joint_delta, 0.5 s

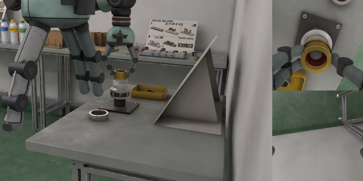R joints 27 0 87 0 -114 -90, 545 -237 1063, 0 0 -100, 0 100 0, 126, tips 0 -75 146, 12 74 147, -12 74 147. L joints -12 25 115 24 -101 30, 352 327 977, 0 0 -100, -94 -34 0, 36, tips 0 26 145, 12 -27 146, -12 -27 147. Torso joints 921. Base. Camera 761 -515 1170, -37 89 -27, 92 39 4

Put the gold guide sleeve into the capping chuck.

L500497499497501498503t500503500i500498500m500498500 B500500500
